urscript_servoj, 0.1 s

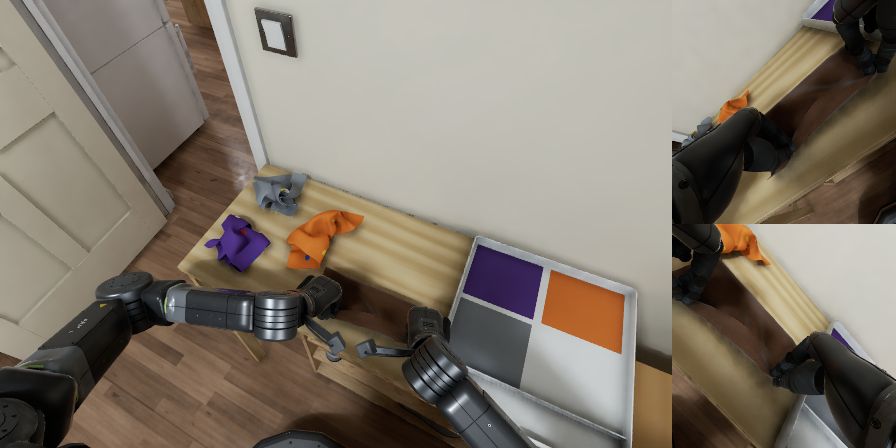R joints 53 42 -68 116 33 -73 54, 452 -113 866, 0 0 -100, 96 28 0, 0, tips 16 39 126, 25 49 125, 9 50 127, -10 43 56, -22 42 51. L joints 48 31 -67 119 21 -90 66, 426 68 864, 0 0 -100, -100 8 0, 0, tips 16 -46 124, 25 -49 125, 5 -44 124, -10 -43 56, -22 -42 51. Torso joints 311. Base. Camera 182 -123 1613, 50 31 -81, 47 -88 -5
servoj([0.9206, 0.7315, -1.1922, 2.0301, 0.5756, -1.2794, 0.9358]) # right
rq_move(255) # right
set_thumb([0.016, 0.039, 0.126]) # right
set_index([0.025, 0.049, 0.125]) # right
set_middle([0.009, 0.050, 0.127]) # right
set_ring([-0.010, 0.043, 0.056]) # right
set_little([-0.022, 0.042, 0.051]) # right
servoj([0.8309, 0.5361, -1.1666, 2.0739, 0.3657, -1.5790, 1.1575]) # left
rq_move(255) # left
set_thumb([0.016, -0.046, 0.124]) # left
set_index([0.025, -0.049, 0.125]) # left
set_middle([0.005, -0.044, 0.124]) # left
set_ring([-0.010, -0.043, 0.056]) # left
set_little([-0.022, -0.042, 0.051]) # left
set_torso([0.311])
set_base([0.000, 0.000, 0.0000])

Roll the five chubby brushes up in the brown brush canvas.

servoj([0.9062, 0.7416, -1.1934, 2.0482, 0.5612, -1.2846, 0.9523]) # right
set_thumb([0.016, 0.061, 0.118]) # right
set_index([0.021, 0.039, 0.122]) # right
set_middle([0.006, 0.040, 0.122]) # right
servoj([0.8227, 0.5407, -1.1694, 2.0831, 0.3578, -1.5819, 1.1643]) # left
set_thumb([0.016, -0.057, 0.119]) # left
set_index([0.021, -0.040, 0.122]) # left
set_middle([0.005, -0.041, 0.122]) # left
set_ring([-0.010, -0.044, 0.056]) # left
set_little([-0.021, -0.041, 0.051]) # left
set_base([0.000, 0.000, -0.0002])
